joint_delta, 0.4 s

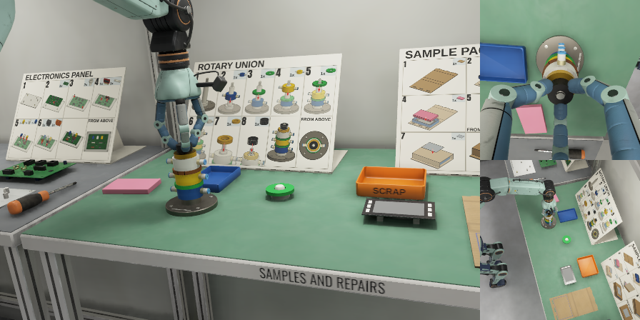R joints 3 23 76 0 71 -157, 537 -28 137, 0 0 -100, -90 44 0, 23, tips 0 -18 145, 17 10 145, -18 11 146. Torso joints 193. Camera -226 -483 352, 88 39 -28, 38 -92 -9

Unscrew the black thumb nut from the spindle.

R499500496500504422509t500536473i459475458m543473457
